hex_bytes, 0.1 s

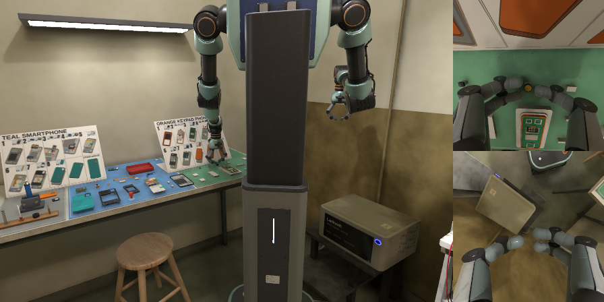R 565 245 1375, 0 100 0, -93 0 36, 13, tips 0 -15 130, 12 14 130, -12 15 131. L -70 494 1490, 0 100 -1, 87 1 50, 17, tips 0 18 129, 12 -16 131, -12 -16 130. Base. Camera 511, -1 27 96, 100 3 0

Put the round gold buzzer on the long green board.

800800800800800800E5B8008008008008008008008008007FF7FB81E7F8807800DEC800800800800800800800800800800800800
